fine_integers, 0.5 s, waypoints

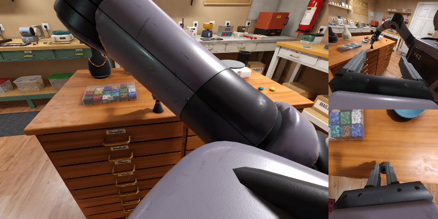R 460 -510 73, 36 -22 -91, -53 -85 -1, 20. L 422 117 272, -15 -99 -7, -99 16 -2, 94. Camera 111 -72 370, 49 -68 -55, -81 -59 0
45963,-50979,7301,28451,-8216,6311,1984,42246,11738,27198,11313,-13451,10753,9400

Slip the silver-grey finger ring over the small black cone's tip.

46002,-50943,6341,28441,-8215,6333,36,42245,11750,27192,11311,-13451,10754,9400
